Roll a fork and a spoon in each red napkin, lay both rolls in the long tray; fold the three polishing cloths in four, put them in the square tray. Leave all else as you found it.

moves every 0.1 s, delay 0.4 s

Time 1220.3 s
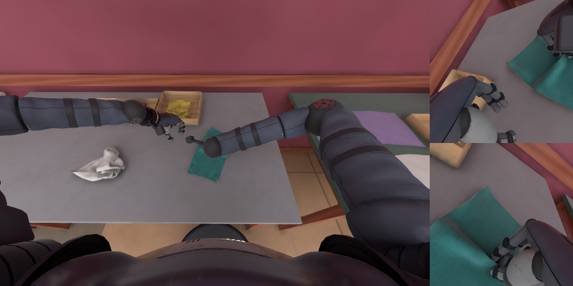C554 R502648344501600501534499594003t515534626i525549625m507553627r490540567l479539560e567567318 L454626353499600500434499425035t515479625i524428625m506428625r490459566l478461560e379544293 E500554

Rr500500497l501501498
Rr500500497l500500498 Lt500501499i500499500m500499500
R501502500501499502500r500500497l500500498 L505501501
R501501500502497505500r500500497l500500498 L512503501500499500500t500501500
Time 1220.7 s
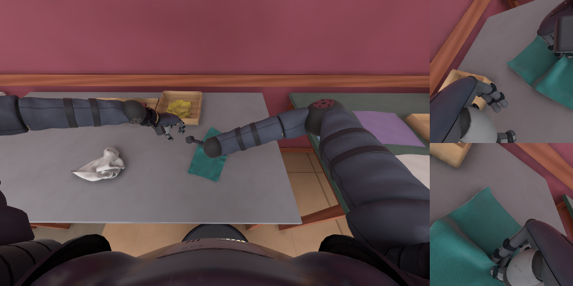C554 R502648344501600501534499594001t514534626i524548625m507552626r490540564l479539557e567567318 L454626353499600500434499425035t515479625i524428625m506428625r490459566l478461560e379544293 E500554

R502499500503494508500l500501498 L519505501500498500500
R503497499505492510500r500501497l500501498e522495496 L524505501500498499500
R503495499506492511500 L525506501501498499500
R502495500505492511500l500501499 L525507501501498500500
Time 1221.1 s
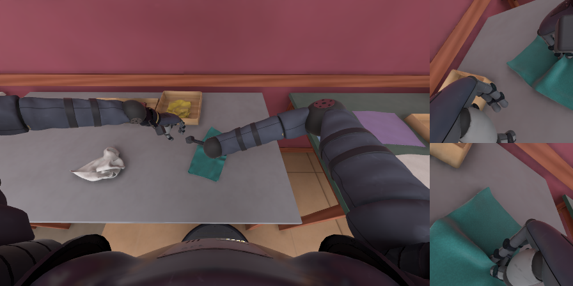C554 R502648344500600502533499594001t515534626i524548625m507552627r490540561l479539555e568567318 L455626353500600500434500425037t515479624i524428625m507427625r490459566l478461560e379544294 E500554

R502495500505492511500r500501499l500501499 L525509500
R502496499506492511500 L524512500
R502497499507492511500r499502499 L522514500
R502497499507492511500t501519494 L521516500
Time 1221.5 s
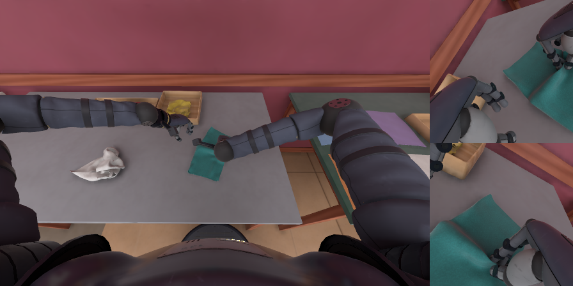C554 R502646344485599508524496597001t515534626i524548625m507552627r490541557l479540552e576565316 L464628353500600500436500423037t515480625i524427625m507427625r490459566l478461560e384547299 E500554

R502497499506494509500 L517513500e513510509
R501499499504496506500 L511509500e509505506
R500499499502498503500 L505505499e505503503
L501502499
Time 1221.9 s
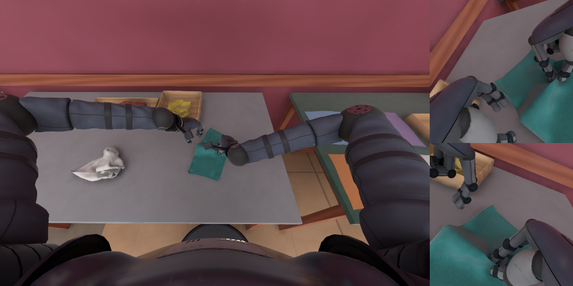C554 R502644344468594514512490599001t515534626i524548625m507552627r490542556l478541551e587567312 L475634353500600500437500423037t515480625i524427625m507427625r490459566l478461560e392552305 E500554

L500500500
hold
Lt500501500i500498500m500499500
L500501497t500504500i500495500m500496500
